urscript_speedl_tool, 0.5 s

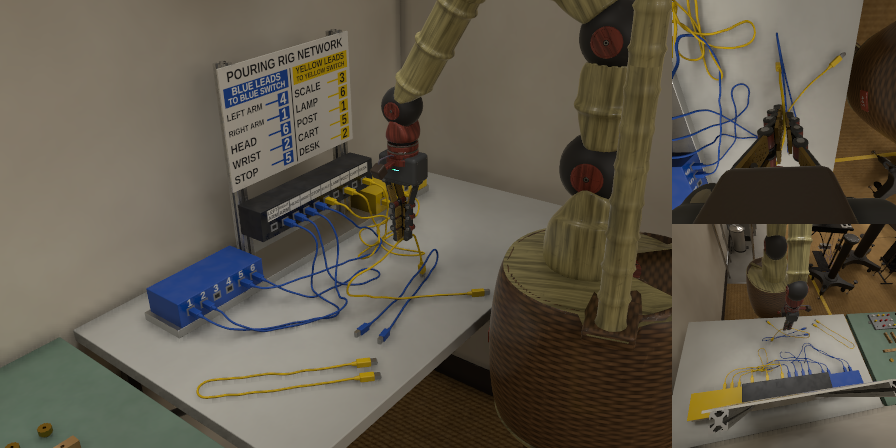R 108 704 1369, 0 100 0, 77 -1 -64, 4. Base. Camera 864, -2 44 90, 100 6 0

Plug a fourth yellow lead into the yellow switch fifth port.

speedl(in_tool([0.041, -0.060, -0.027, 0.00, 0.01, 0.20]), a=5)
rq_move(255)
set_base([0.000, 0.000, 0.000])
